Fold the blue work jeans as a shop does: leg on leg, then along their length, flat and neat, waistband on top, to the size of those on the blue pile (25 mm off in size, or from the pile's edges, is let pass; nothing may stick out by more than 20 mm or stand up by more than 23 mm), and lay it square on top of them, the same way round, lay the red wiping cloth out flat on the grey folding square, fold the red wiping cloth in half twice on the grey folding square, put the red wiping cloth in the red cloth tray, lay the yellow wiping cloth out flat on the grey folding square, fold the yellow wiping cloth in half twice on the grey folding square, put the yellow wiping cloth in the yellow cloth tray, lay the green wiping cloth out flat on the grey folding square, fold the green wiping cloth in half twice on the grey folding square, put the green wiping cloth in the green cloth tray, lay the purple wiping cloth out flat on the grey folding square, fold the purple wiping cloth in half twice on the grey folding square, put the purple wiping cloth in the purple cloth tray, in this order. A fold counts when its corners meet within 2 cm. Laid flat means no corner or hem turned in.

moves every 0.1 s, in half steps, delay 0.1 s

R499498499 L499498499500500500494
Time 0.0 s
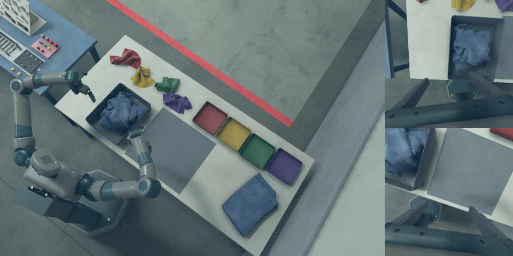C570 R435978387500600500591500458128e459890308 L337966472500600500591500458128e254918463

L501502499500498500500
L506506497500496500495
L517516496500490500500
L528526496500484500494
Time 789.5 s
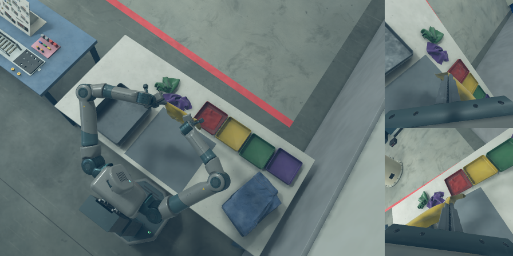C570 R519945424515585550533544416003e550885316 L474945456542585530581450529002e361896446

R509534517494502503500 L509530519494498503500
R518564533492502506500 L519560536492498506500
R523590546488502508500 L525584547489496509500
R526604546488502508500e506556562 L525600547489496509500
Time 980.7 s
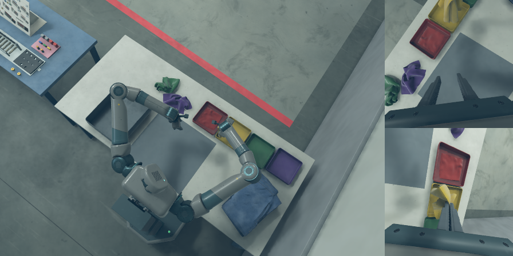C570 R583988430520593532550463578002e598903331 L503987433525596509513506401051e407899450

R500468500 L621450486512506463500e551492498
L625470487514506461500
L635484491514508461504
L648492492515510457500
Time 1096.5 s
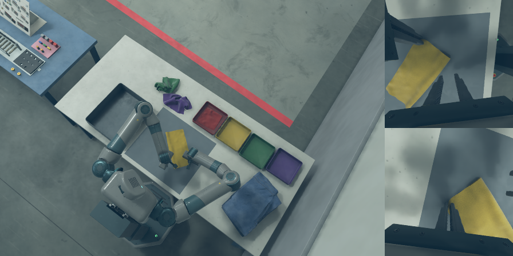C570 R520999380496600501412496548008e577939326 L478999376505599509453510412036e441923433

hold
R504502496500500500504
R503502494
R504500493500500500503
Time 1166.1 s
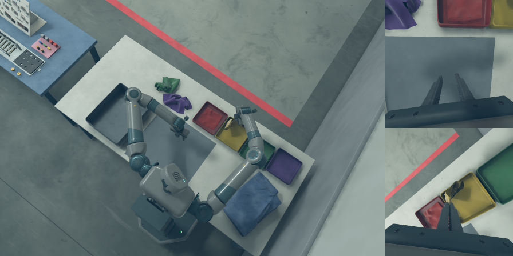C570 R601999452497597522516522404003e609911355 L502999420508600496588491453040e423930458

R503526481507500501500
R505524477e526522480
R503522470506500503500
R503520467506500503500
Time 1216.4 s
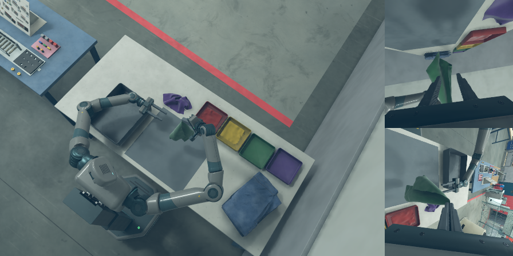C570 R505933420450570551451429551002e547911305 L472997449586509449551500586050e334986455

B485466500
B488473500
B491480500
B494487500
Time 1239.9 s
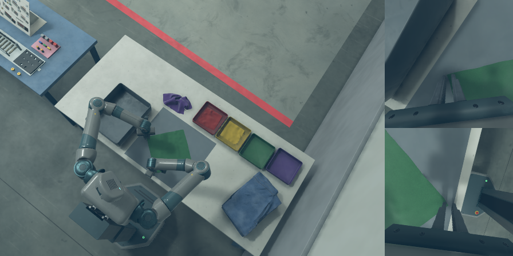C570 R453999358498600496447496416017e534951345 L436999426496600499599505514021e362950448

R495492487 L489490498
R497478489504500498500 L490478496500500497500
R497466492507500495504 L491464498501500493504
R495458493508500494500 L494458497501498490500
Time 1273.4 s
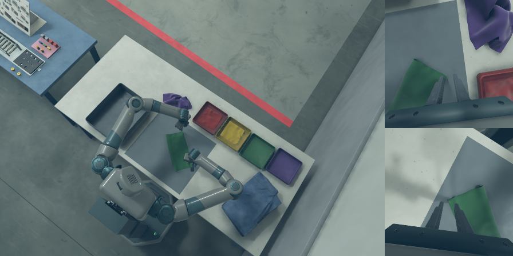C570 R523999374500600500404500528034e581948315 L504999444500600500561500579029e424936446

R497502497501506501500 L465486482500534500500
R497502497501506501500 L461486481500536500500e472486510
R500502497501508501500 L458484478500540500500
R500502497500508500500 L458484478500542500504
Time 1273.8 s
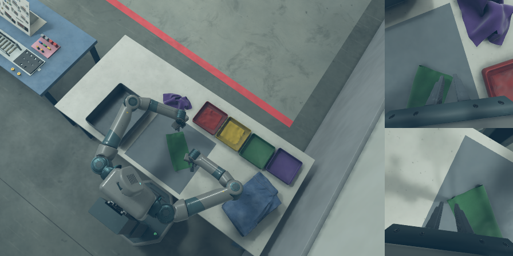C570 R523999374499600500405499531034e581949314 L499999442500600500575500567029e420935448

R500502497500508500500 L456482477499544501500
R499502499500508500504 L455482475499546501500
R499502499501508501500 L454482474499548501500
R500502497501508501497 L453482471500550500500
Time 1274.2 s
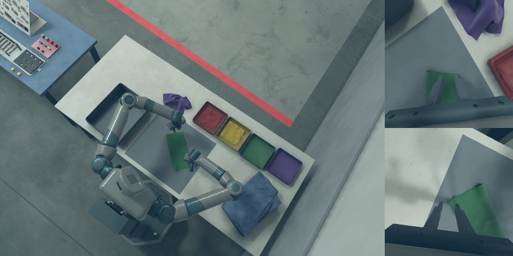C570 R523999374499600500406499535038e581949314 L492999438500600500588500547033e414932450

R500502497501508501500 L453484471500550500500e466486507
R500502497500508503500 L455484470500552500500
R500504497500508503500 L455486470499552501500
R498504496500508500500 L458486469499552501500
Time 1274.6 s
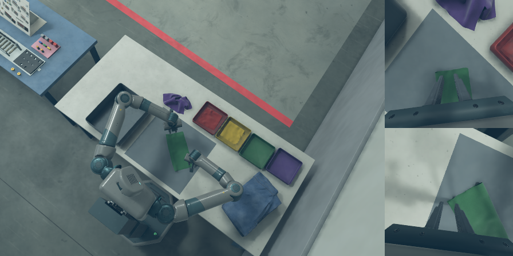C570 R523999373498600501408497539036e582950313 L485999434500600500598500521033e408930451

R498504496500506500500 L459488468499550501500
R497502497500506500500 L460490466500550500504
R499504499500506500500 L463492466500550500500
R499504499501506501500 L466492466500548500500e486492501
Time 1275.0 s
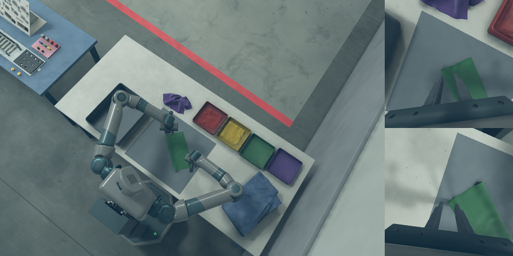C570 R523999373497600501409497542036e582951312 L479999429500600500600500494037e403928452

R500504497 L470494467500546500500
R500504497500504500500 L474498466500546500500
R499504499500504500500 L479498464500548500500
R497504500 L483500463499548501500
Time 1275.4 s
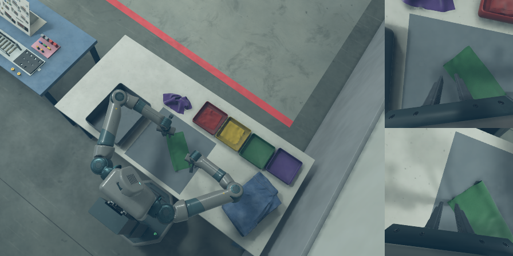C570 R524999373497600501411497545036e582951311 L475999424500600500595500469037e400927452

R497506500500504500500 L487500458499550501503
R497506500 L489500455499550501500
R496506499500504500500 L492500452500552500500
R496506499 L495500452500552500496e522496496
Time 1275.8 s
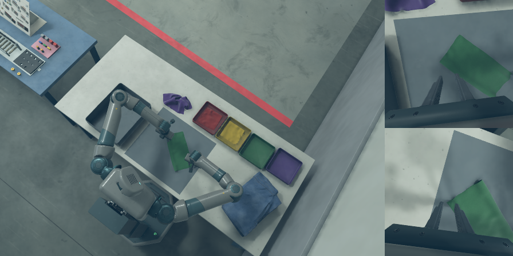C570 R523999373497600501411497546036e582952312 L473999418500600500583500445040e401927452

R496506499500504500500 L498500452500552500500
R496508499 L501500449500552500500
R497508500 L502500448500552500500
R497510500500502500500 L503500446500554500500
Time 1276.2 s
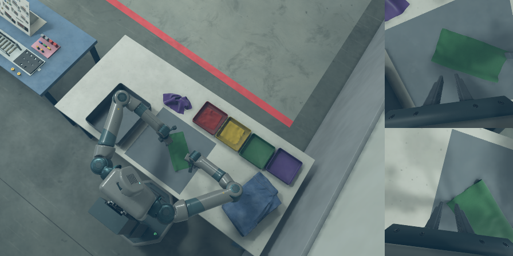C570 R523999373497600501412497548036e582953312 L473999411500600500564500423036e405926452

R499508499 L503500446500552500500
R497510497 L503502443500552500500
R499508499 L502504442500550500500
R499510499 L501504439500550500504e546500485
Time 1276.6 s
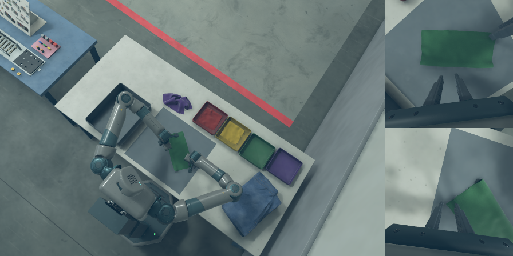C570 R523999373497600501413497549036e581954312 L473999402500600500540500408036e410927450

R499510499e499502504 L501504436503550500500
R499510499 L504504430506552500497
R499510499 L506506425506552500500
R499510499 L509508419506552500500
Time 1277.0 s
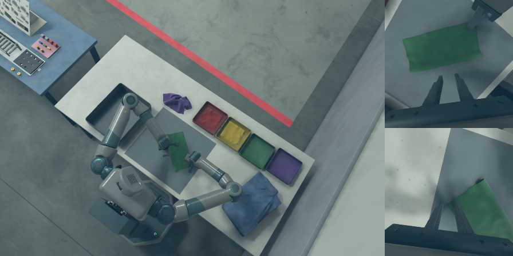C570 R523999373497600501413497549036e581955312 L474999392500600502514502401037e418926448

R497510497 L511510420506550500500
R497508500 L511512423506546500500
R497506500 L510512436506542500500
R497506500501502499496 L506512449506536500500
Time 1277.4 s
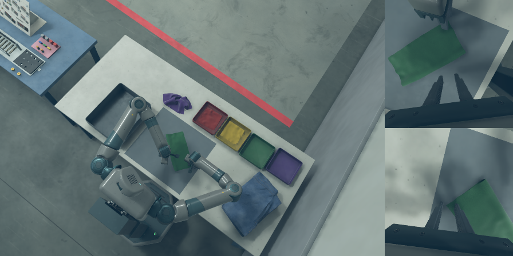C570 R523999373497600501413496549035e581955313 L476999380501600505487505401037e431927442

L503512464504530498504
R496506502500500500495 L502510474503526500500
R496506502 L501510482503524500497
R494508500499500499497 L501508484503524500500
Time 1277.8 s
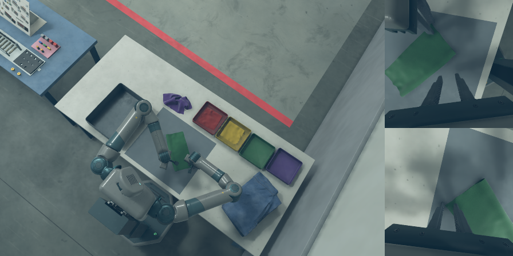C570 R523999373496600502413496549029e581956313 L476999375502600508471508405041e439928438

R493506502 L502508486501522499500
R493506502499500499497 L501508487501520499500
R492506503500500500500 L501508490501518499500
R492506503500500500497 L501508490501516499500
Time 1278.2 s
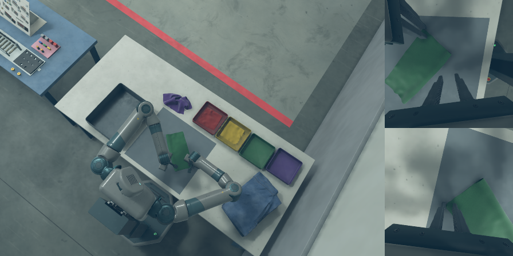C570 R522999374497600501413496549023e581956313 L477999372503600508460509409038e442929436

L500506492501514499500
R493506502500500500497 L498504493501512499500
L498502496
R494508500 L498502496501506499500
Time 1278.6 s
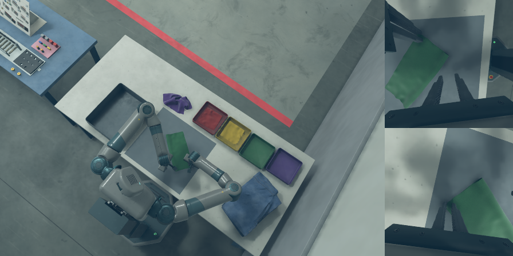C570 R521999374496600502413496549017e581956314 L477999371505600509453510412038e443930435

L499500499
hold
hold
R497508497499500499505
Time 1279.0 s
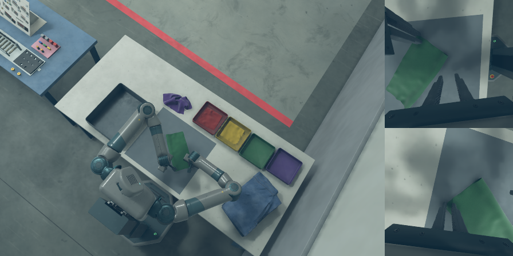C570 R521999374496600502413496549017e581956314 L477999371505599509451511413038e444930435

hold
R497506497499500499494
R496506499
hold
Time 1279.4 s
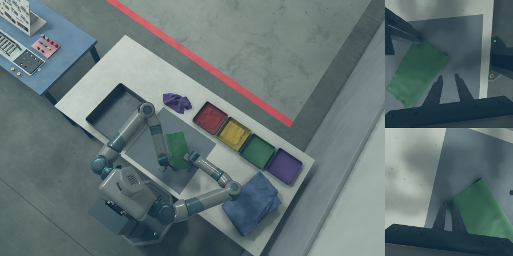C570 R521999374496600502413496549016e581956314 L477999371505599509451511413038e444930435

hold
R496506499500500500497
hold
R496506499500500500497
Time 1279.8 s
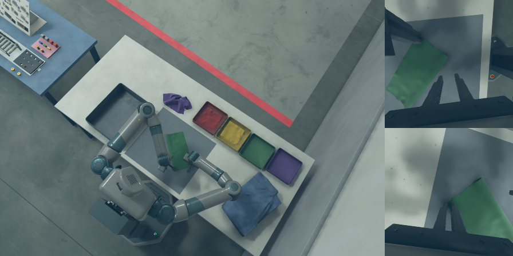C570 R521999375496600502413496549013e580956315 L477999371505599509451511413038e444930435

R494506500
R494506500499500499497
R494506500
R494508500499500499505
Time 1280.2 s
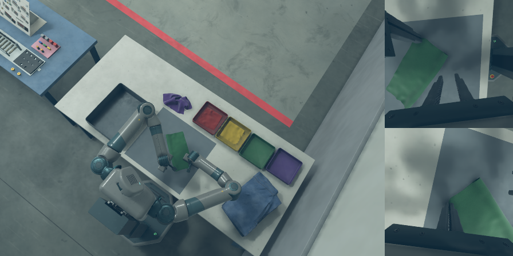C570 R520999375496600502413496549004e580956315 L477999371505599509451511413038e444930435

R493508502
R492508500500500500504
R492506500
R493506499500500500495
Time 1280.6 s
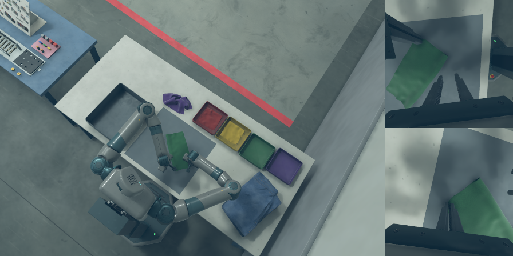C570 R520999375497600502413496549005e580956316 L477999371505599509451511413038e444930435

hold
R494506500
hold
hold
R496506499
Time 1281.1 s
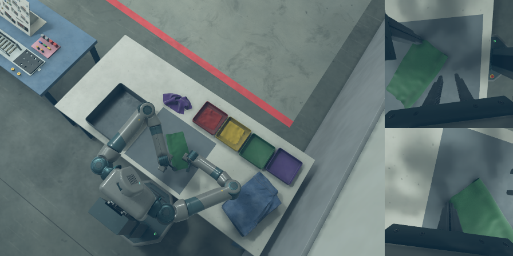C570 R519999375497600502413496549002e580956316 L477999371505599509451511413038e444930435

hold
hold
R496506499500500500515
R497506497500500500505
hold
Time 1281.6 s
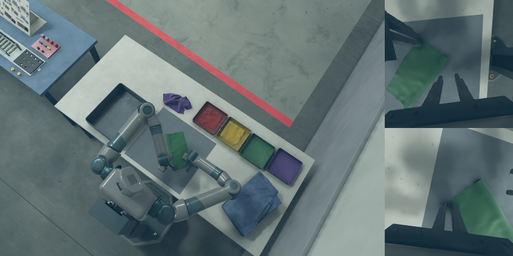C570 R519999375496600502413496549017e580956317 L477999371505599509451511413038e444930435

R501504496
R504504496499500499505
hold
R504504496499500499504
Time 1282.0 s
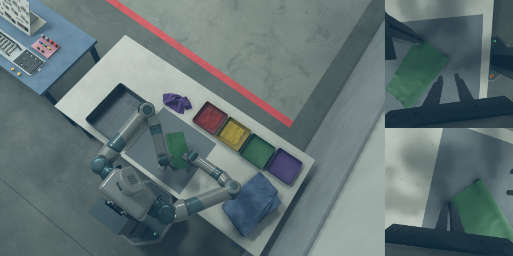C570 R519999375496600502413496549007e580956316 L477999371505599509451511413038e444930435

R504502496
R504502496500500500503
R504502496
R504502496500500500503
